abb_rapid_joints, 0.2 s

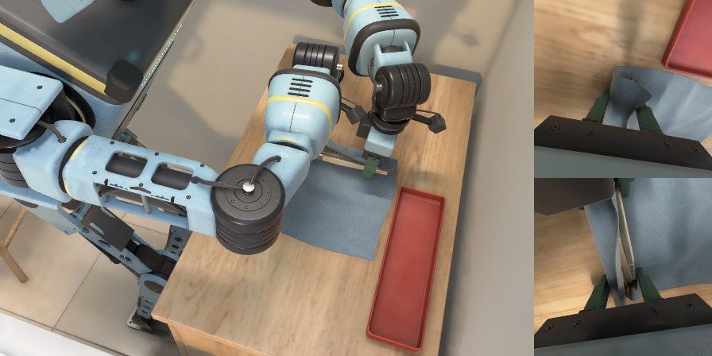R joints 116 6 -88 98 83 -92 95, 441 46 16, 5 -1 -100, -8 -100 1, 46. L joints 122 12 -96 74 -83 88 57, 559 36 16, -8 1 -100, -8 -100 -1, 45. Torso joints 360. Base. Camera 537 -609 771, -17 58 -79, 96 27 -1
T_ROB_R: MoveAbsJ [116.2,6.5,-88.5,97.5,83.0,-92.2,95.4], vmax, fine, tool0;
T_ROB_R: g_MoveTo 45.6;
T_ROB_L: MoveAbsJ [122.3,11.6,-96.1,73.5,-82.7,87.9,57.1], vmax, fine, tool0;
T_ROB_L: g_MoveTo 44.8;
Set_torso [359.8];
Set_base [0.0,0.0,0.0];

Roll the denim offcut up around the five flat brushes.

T_ROB_R: MoveAbsJ [116.2,6.5,-88.5,97.6,83.0,-92.1,95.3], vmax, fine, tool0;
T_ROB_R: g_MoveTo 43.6;
T_ROB_L: g_MoveTo 43.4;
